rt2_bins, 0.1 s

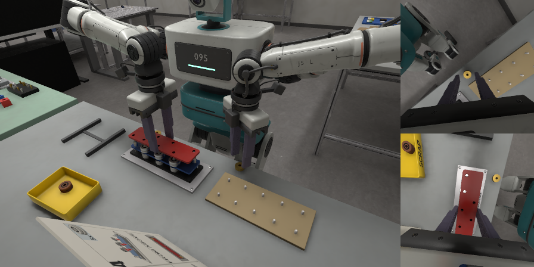R 375 3 86, 0 -1 -100, -100 2 0, 56. L 287 208 48, 0 -1 -100, 53 85 -1, 46. Base. Camera 741 391 492, -66 -46 -60, -54 84 -5

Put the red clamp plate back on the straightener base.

0 128 128 125 128 128 128 164 128 128 128 128 128 128 163 128 128 128
